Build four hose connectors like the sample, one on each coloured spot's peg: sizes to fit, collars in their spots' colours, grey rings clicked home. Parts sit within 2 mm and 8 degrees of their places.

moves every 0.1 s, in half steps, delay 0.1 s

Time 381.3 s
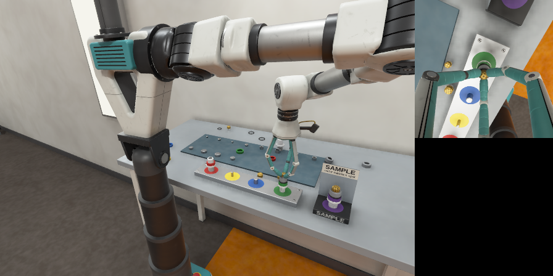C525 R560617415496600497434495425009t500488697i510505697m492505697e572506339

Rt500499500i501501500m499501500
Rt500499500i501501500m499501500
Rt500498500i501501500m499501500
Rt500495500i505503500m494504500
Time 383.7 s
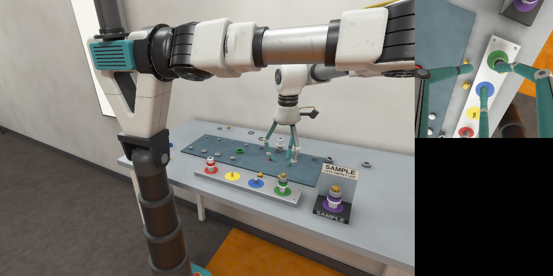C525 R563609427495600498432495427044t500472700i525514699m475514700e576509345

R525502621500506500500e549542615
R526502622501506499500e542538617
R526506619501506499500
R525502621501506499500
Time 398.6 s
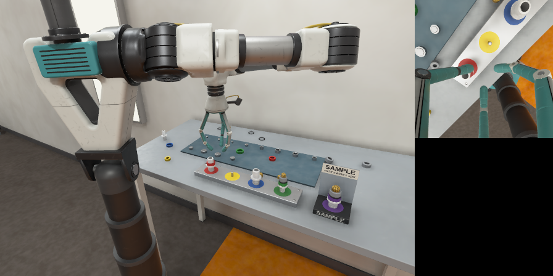C525 R508603447495600493461492408041t500473699i523513699m477513699e573516396

hold
hold
hold
hold
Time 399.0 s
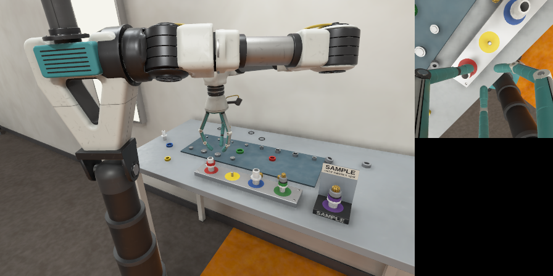C525 R508603447496600493461492408041t500473699i523513699m477513699e573516396

B502502500
B508509499
B517519497
B526529495
B533537494
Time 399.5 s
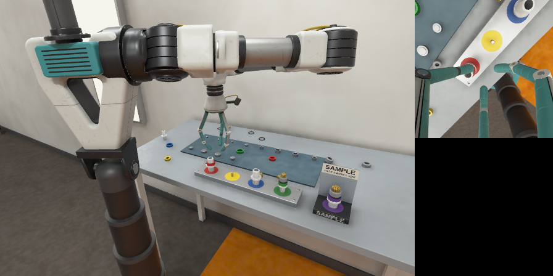C525 R506603450495600494461492408041t500473699i523513699m477513699e569516400

B538542493
B541545492
B541544493
B538540494
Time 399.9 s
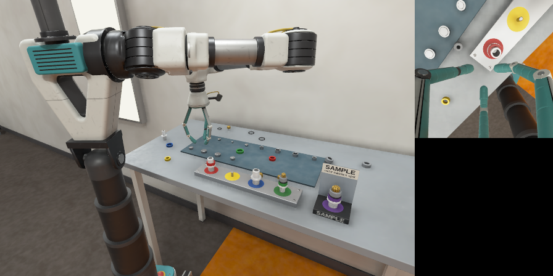C525 R489602466496600494459492409041t500473699i523513699m477513699e554517416

B533535495
B526528496
B518519497
B509509498
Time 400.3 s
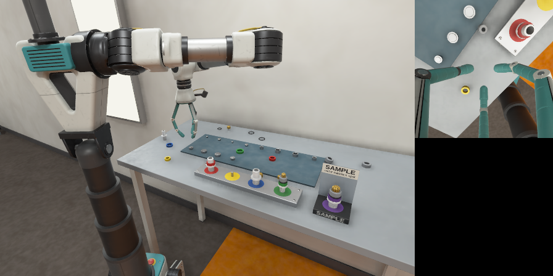C525 R476602482496600493457492410041t500473699i523513699m477513699e540516428

hold
hold
hold
hold
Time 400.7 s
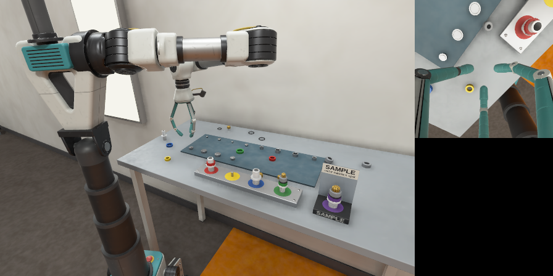C525 R475603484495600493457492410041t500473699i523513699m477513699e538515429

hold
hold
hold
hold
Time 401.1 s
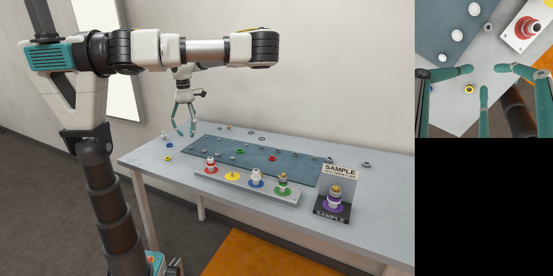C525 R476603484495600493457492410041t500473699i523513699m477513699e538516430

hold
hold
R498502505
R491502514t500506498i493496498m508496498
R480504531t500502500i499499500m502499500
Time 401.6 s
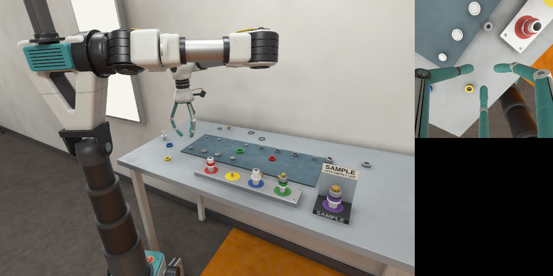C525 R475603484495600493457492410041t500473699i523513699m477513699e538516431

R472506546t500504499i494497499m506497499
R459510564t500511497i486492496m513492496
R451512578502500499500t500501500i499500500m501499500
R442514587t500495502i506504502m493504502
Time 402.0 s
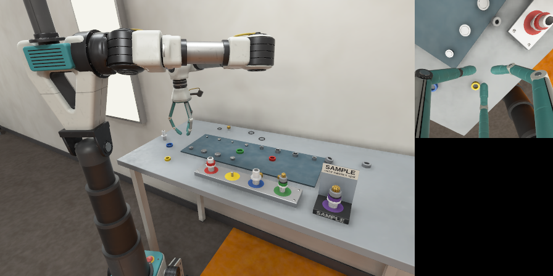C525 R471604491495600493457492410023t500480697i515508697m485509697e537520441

R435512591m490506503
R431514593503500501500
R431514595
R431514597e442528617
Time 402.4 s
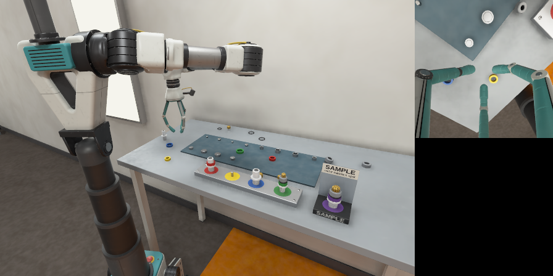C525 R461606506496600494457492410035t500476699i520512699m479512699e532527461

R431512600
R432512602504500498500
R432512603
R434512603
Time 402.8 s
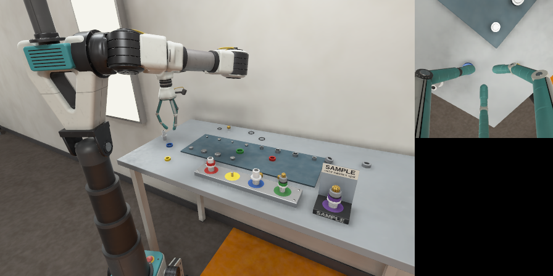C525 R450608522496600494457493410036t500476699i521512699m479512699e522532479

R433514601
R437520594503500501500
R443528584
R457536568
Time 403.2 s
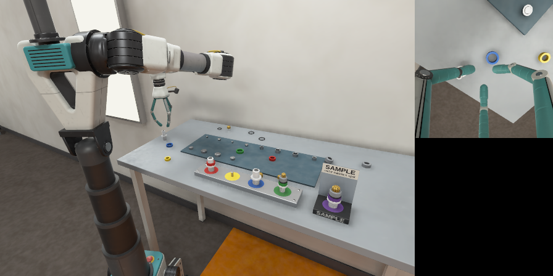C525 R439610539496600494457493410036t500476699i521512699m479512699e510535494

R468538551
R479532534504498500500
R486524521
R494514510
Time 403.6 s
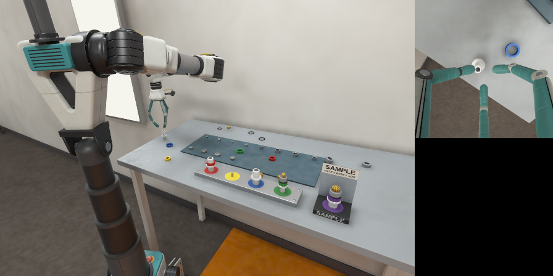C525 R433616549496600495457494410036t500476699i521512699m479512699e502538500

hold
hold
hold
hold
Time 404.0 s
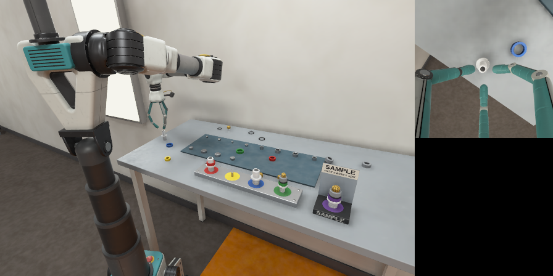C525 R432618551497600496458495409036t500476699i521512699m479512699e501538501

R502504499m501500500
R503510501t500507498i491495497m509495497
R504518503t500502500i499499500m501499500
R506526503t500505499i495497499m505497499
R506536503t500512496i485491495m515491495
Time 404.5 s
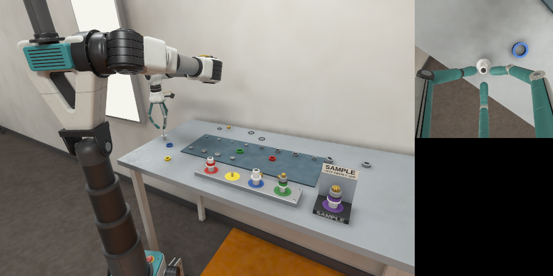C525 R432620551497600496458495409027t500479699i517510698m483510698e501539501

R507542501t500501500i498499500m502499500
R504540500t500495503i506504503m494504503
R504536498t500492503i511506504m489506504
R504538495i513506505m487506505
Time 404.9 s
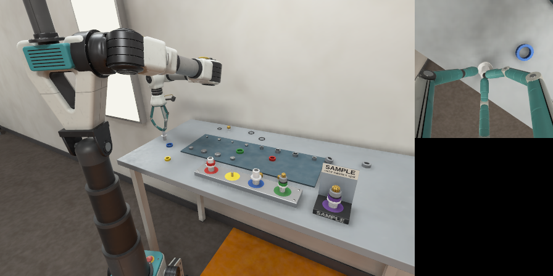C525 R432624552496600497458495409013t500480699i508506695m493506695e500541501

R504542495i514507506m484507506
Ri516509507m481509507
Ri518510508m479510508
Ri520511510m483508506
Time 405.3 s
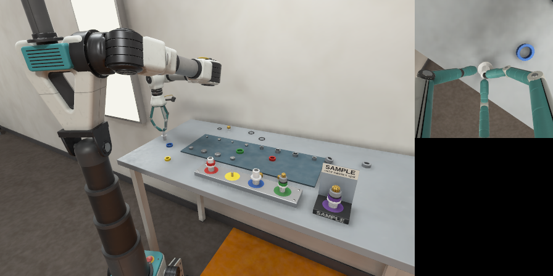C525 R432625552496600497458495409022t500479699i508505691m481511700e500541501

R505534497i523513513m502499499
Ri525514514m507496498
Ri526515514m507496498
hold
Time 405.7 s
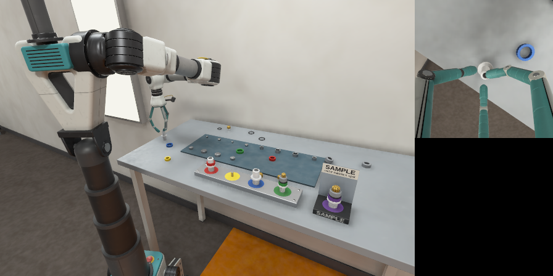C525 R432625552496600497458496409025t500479699i509505692m478512700e499542501

R505534497
R505530497
R504526498
R504522498
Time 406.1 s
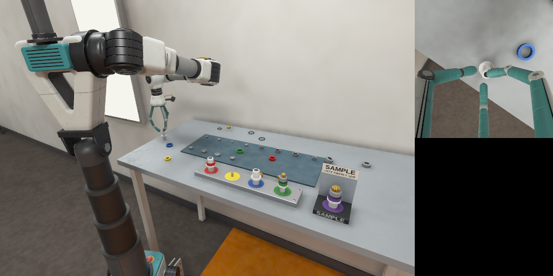C525 R432624553497600497458495409024t500479699i511507694m481510699e499541501

R504520498i524513511
R503516496i523513510
R504514495i522512508
R504510495
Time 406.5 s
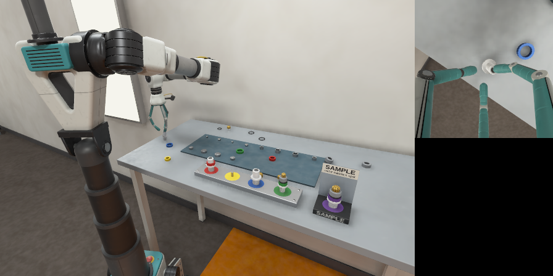C525 R432623553497600496458495409041t500479699i533519703m481510699e499541502

R501490497i494495499
R500474496i485491496
R499472494i484491495
R500474496i489494496
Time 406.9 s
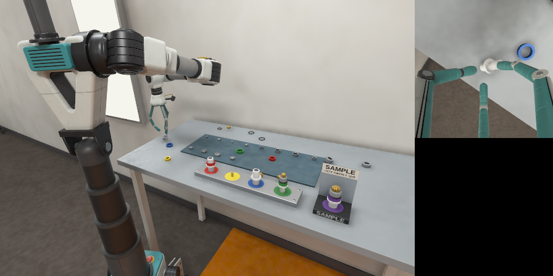C525 R432623553497600496458495409035t500479699i526514702m481510699e500541501

R501482497
hold
Ri499500500
hold
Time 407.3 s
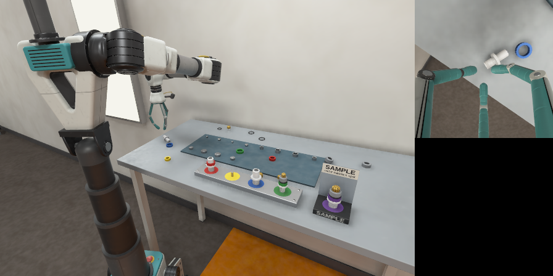C525 R432620553496600496458495409030t500479699i519511699m481510699e500540502

hold
R505500493500504500500t500494500i505503500m495503500
R508502485500508500500t500488500i510506500m490506500
R514504475500512500500
R520504465500514500500
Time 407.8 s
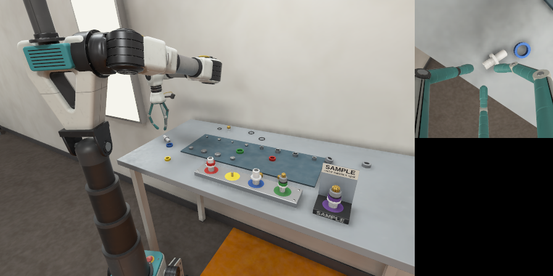C525 R432620552496600496456495410047t500470699i525515700m474514700e500540501

R525506453500514500500e528498476
R528508442500516500500
R533512435500516500500
R534518432498518501500
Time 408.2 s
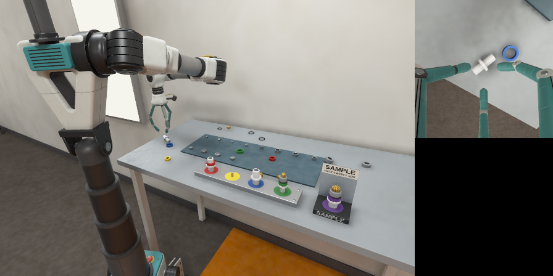C525 R436621544496600497449496414053t500467699i528516700m471516699e505540497

R533524435498518501500
R528530442500518500500
R523532454500516500500
R518528466500516500500
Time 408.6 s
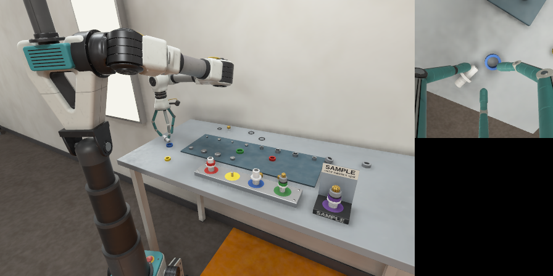C525 R440625534496600497440495420053t500467699i528516700m471516699e512541490

R512522476500514500500
R509516484500512500500
hold
R503504494
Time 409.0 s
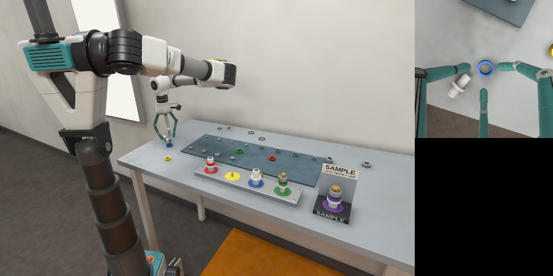C525 R442629530496600498434495425053t500467699i528516700m471516699e514542486

hold
hold
R500506496
R500512496
R500522496
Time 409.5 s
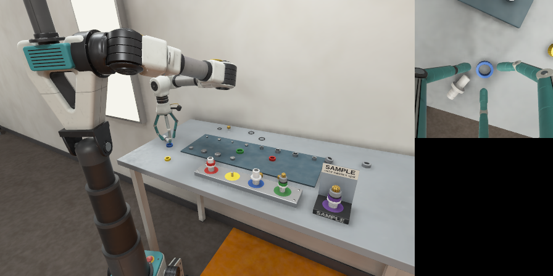C525 R442629530496600498434495425053t500467699i528516700m471516699e514543486

R502530495
R502534495
R503534496
R501526497
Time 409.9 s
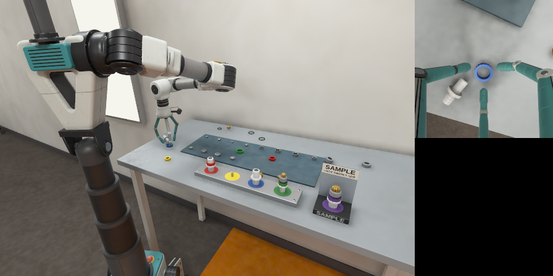C525 R442634529496600497434495425053t500467699i528516700m471516699e513545485

R501520497
hold
hold
hold
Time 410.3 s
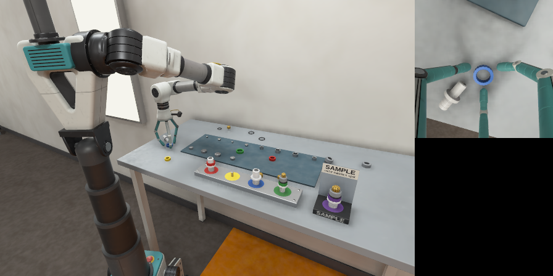C525 R442637529496600497434495425053t500467699i528516700m471516699e513546485

Rt500502500i498498500m503499500
Rt500508500i493496500m507496500
Rt500501500i498499500m502499500
Rt500508498i489494497m511494497
Rt500502500i498499500m502499500
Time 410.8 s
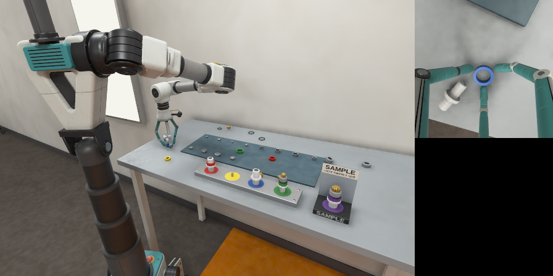C525 R442637529496600498434495425042t500472699i524514700m476514699e513546485

Rt500503501i497498501m503498501
Rt500502500i496497500m504497500
Rt500516495i480488493m520488493
Rt500526491i468482486m532482486
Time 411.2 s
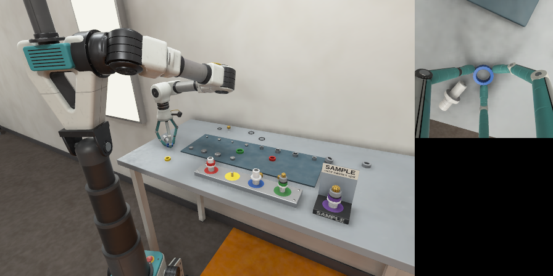C525 R442637529496600498434495425035t500475699i520511700m480511699e513546485

Rt500524492i470483487m530483487
Rt500521493i472483488m527483488
Rt500520494i474484489m526483489
Rt500519494i475484489m525484489
Rm525484490
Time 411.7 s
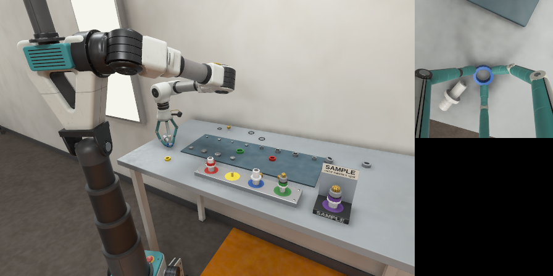C525 R442637529496600498434495425030t500478698i518511699m482511699e513546485

Rt500518495i475485490m524484490
hold
Ri476485490
hold
R502490499
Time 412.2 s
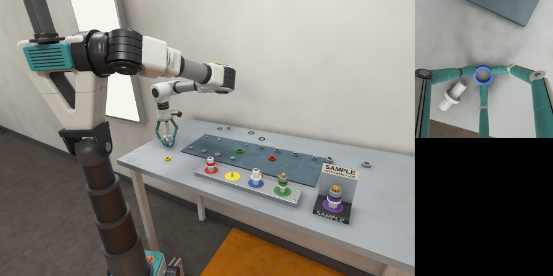C525 R442637529496600498434495425030t500477698i518511699m482511699e513546485

R502478499
R502460499t500518495i477485491m524486491
R504448495500502500500
R517434482
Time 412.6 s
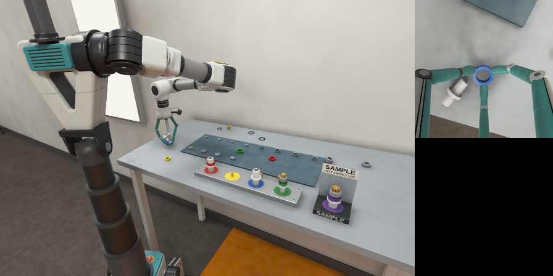C525 R442633530496600498434495425030t500477698i518511699m482511699e513545485

R535426468
R559434449t500517495m522485491
R578450434e563454426
R590466423498502501500e567454408
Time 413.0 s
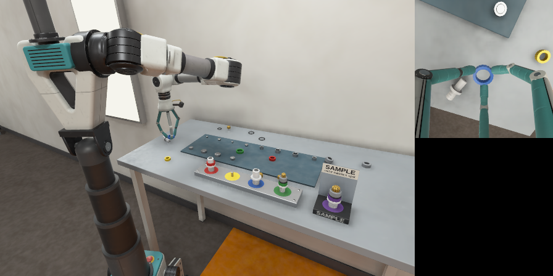C525 R448622524496600498433496426030t500477698i518510699m482511699e518540481

R593474419e564454398
R597476417e560454391
R597474417
R598476416
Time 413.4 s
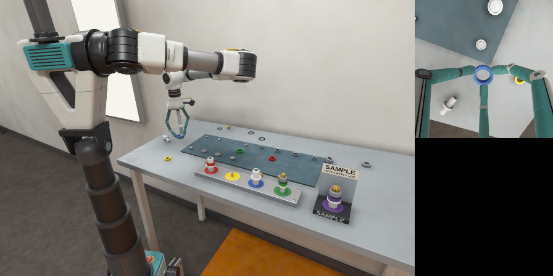C525 R462618512495600498433495426030t500477698i518510699m482511699e529532464

R598478416500502500500
R596480416
R596480416498502501500
R595480414
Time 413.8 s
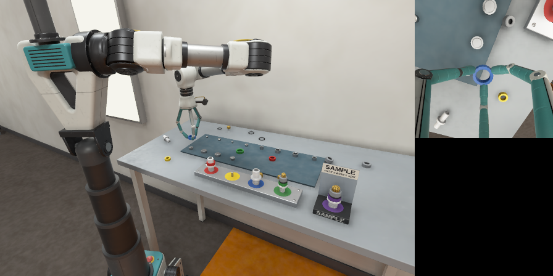C525 R478614499495600498432495427030t500477698i518510699m482510699e537523443

R596482411
R595486409
R593492406500502500500
R589496403
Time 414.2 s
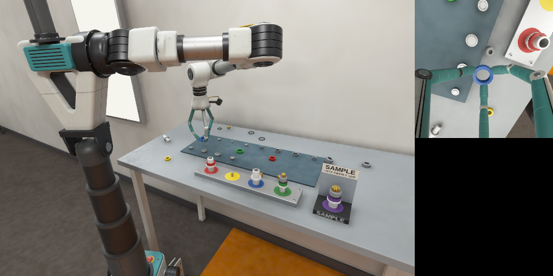C525 R493612485495600497432494427030t500477698i518510699m482510699e538513421

R585498401e466432375
R585500401500502500500
R585500403
R585502403
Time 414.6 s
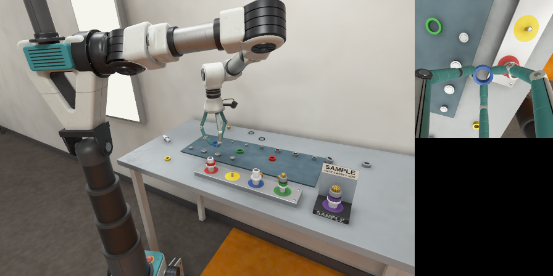C525 R506611469495600497431495428030t500477698i518510699m482510699e533501400

R582500402
R581500401500502500500e444448414
R580500399e442454420
R582500398e443460426
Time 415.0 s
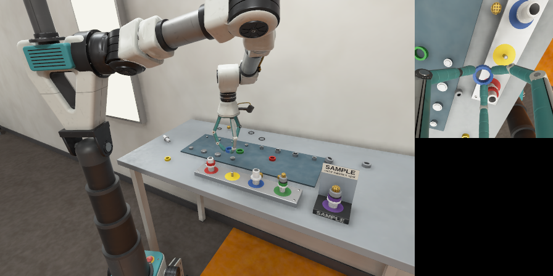C525 R519611454494600497430494428030t500477698i518511699m482510699e525491385

R580500399500502500500e445466434
R577506405e453476446
R570512413499502498500i478485490m522484490e461486457
R557518427
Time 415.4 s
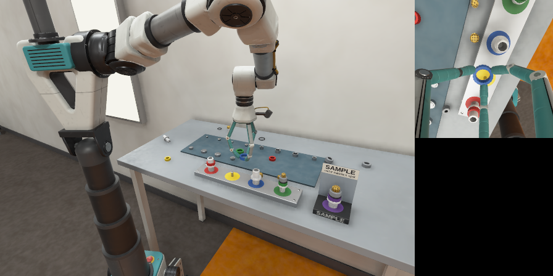C525 R532612438494600498430494429030t500477698i518511699m482510699e516485374

R546522442
R532520458
R521518471t500519495i477484491m524485490
R512510485
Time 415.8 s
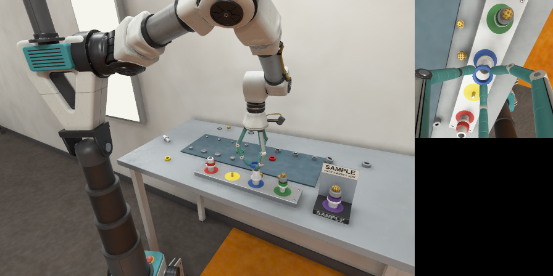C525 R539615429495600497429494429030t500477698i517510698m482510699e513485369

hold
hold
Rt500519495i478485491
R500502500t500518495i479485491m522485491
hold
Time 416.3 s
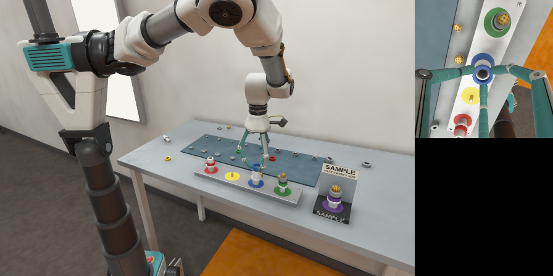C525 R540616428495600497429494429030t500476699i518510699m482510699e512485369

Ri480486491m521486491
Rt500518495
R499500503
R499502503
R499502503
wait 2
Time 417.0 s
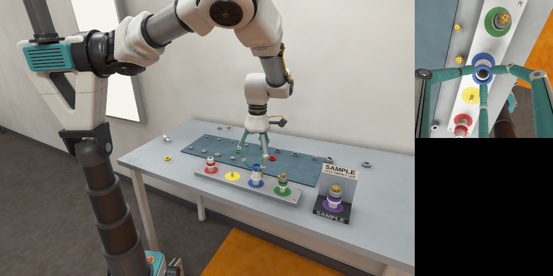C525 R540616428495600497429494429030t500476699i518509698m482510699e513485369

R499502498
R496504497
R496506497
R499506498t500519494i479485491m522485491
hold
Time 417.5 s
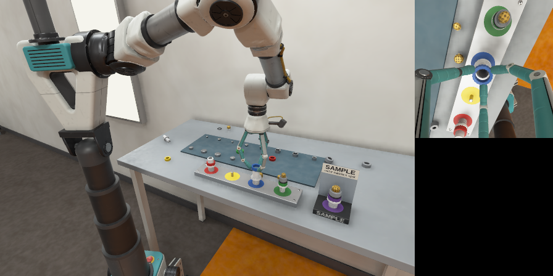C525 R539616428495600497429494429030t500476699i518509698m482510699e513485369

hold
R500502500
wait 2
R500504500
hold
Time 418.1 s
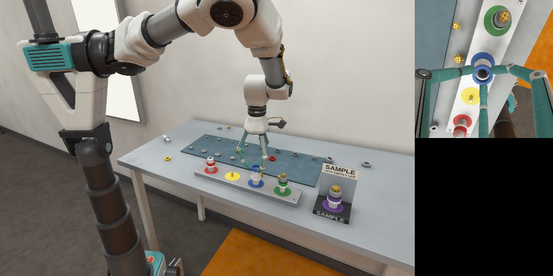C525 R539617428495600497429494429030t500476699i518509698m482509699e513485370

R501508502
R501510502
R500512500
R500514500
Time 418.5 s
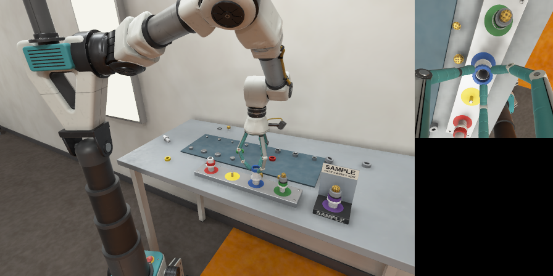C525 R539618428495600497429494429030t500476699i518509698m482509699e513485370

R499518498
R502520499
R502522499
R503520501
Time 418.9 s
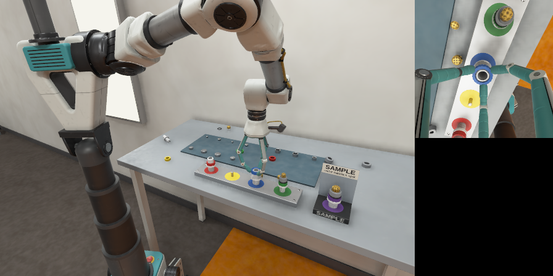C525 R539621428495600497429494429030t500476699i518509698m482509699e515486371

R500520500
R500518500
R500514500
hold
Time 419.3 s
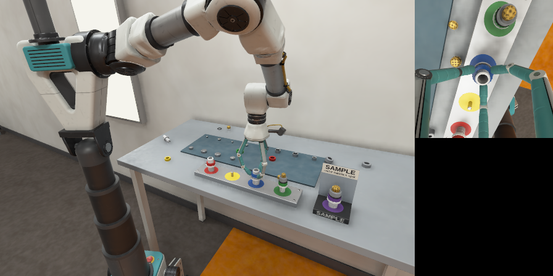C525 R539624428495600497429494429030t500476699i518509698m482509699e516488372

hold
R500502500i479484491m522484490
hold
hold
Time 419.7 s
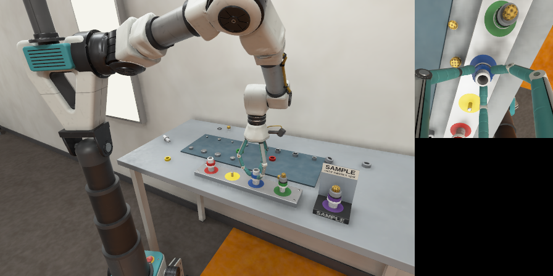C525 R539624428495600497429494429030t500476699i518509699m482509698e517488373

R502502499t500510497i489492496m511492496
Rt500501500i499500500m500500501e498508496
Rt500499500i501501500m499501500
R500502500t500499500i501501500m499501500
R500502500t500498500i501500500m499500500
